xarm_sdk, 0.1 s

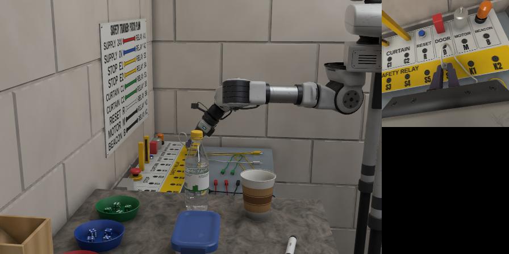R 813 -188 91, 63 6 -78, 10 -99 0, 12. Base. Camera 363 1634 641, 23 -94 -25, -97 -24 0
arm.set_servo_cartesian([813.2, -187.5, 91.4, -179.9, -39.1, 5.7])
arm.set_gripper_position(92)
base.move(0.0, 0.0, 0.0)

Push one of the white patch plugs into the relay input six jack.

arm.set_servo_cartesian([813.5, -187.9, 81.9, -180.0, -39.1, 5.6])
arm.set_gripper_position(0)
base.move(0.0, 0.1, 0.0)
